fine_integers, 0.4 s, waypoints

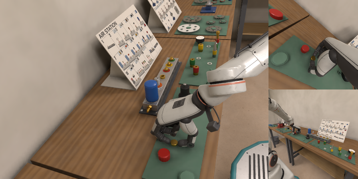R 531 320 0, 0 0 -100, 100 1 0, 10, tips 24 43 155, 25 88 157, 9 62 105, -14 57 94, -31 56 85. Base. Camera 396 801 598, 38 -72 -58, -92 -37 -13
53093,31964,-17,-22109,-22310,7,1032,2419,4349,15469,2475,8830,15682,931,6192,10483,-1395,5693,9391,-3058,5582,8470,0,0,0

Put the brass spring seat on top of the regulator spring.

53098,31966,-14,-22109,-22310,6,706,2417,4591,15392,2498,8439,15522,927,6196,10498,-1395,5693,9291,-3011,5527,8398,-16,-17,1
